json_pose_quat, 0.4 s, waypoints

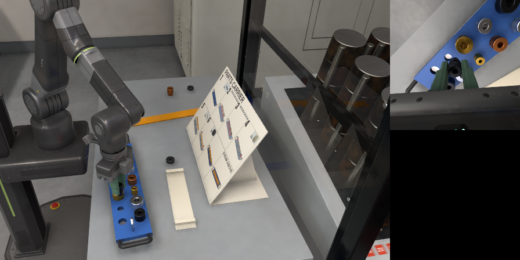R 303 -403 92, 0 1 -100, 57 82 1, 22. Base. Camera 370 -1166 824, 16 80 -58, 98 -18 2
{"arm": {"position": [0.303, -0.403, 0.092], "rotation": [0.002, -0.296, -0.955, -0.004], "gripper": 0.022}, "base": [0.000, 0.000, 0.000]}

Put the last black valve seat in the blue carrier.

{"arm": {"position": [0.300, -0.424, 0.057], "rotation": [0.001, -0.296, -0.955, -0.001], "gripper": 0.000}}
